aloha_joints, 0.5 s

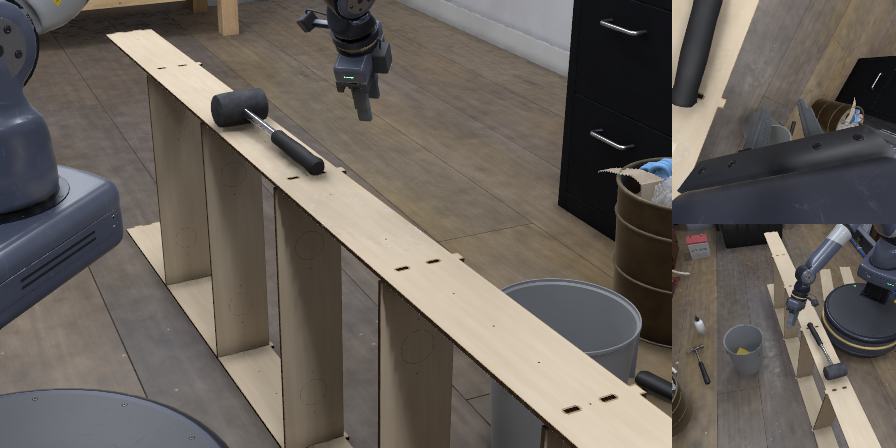R joints 21 63 64 24 30 46, 690 -197 584, 47 3 -88, 88 8 47, 39. Torso joints 261. Camera -762 -752 1078, 84 35 -41, 38 -92 -1
[0.370, 1.102, 1.109, 0.412, 0.518, 0.796, 0.35, 0.261]

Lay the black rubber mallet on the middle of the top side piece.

[0.245, 1.075, 1.207, 0.572, 0.469, 1.100, 0.35, 0.261]
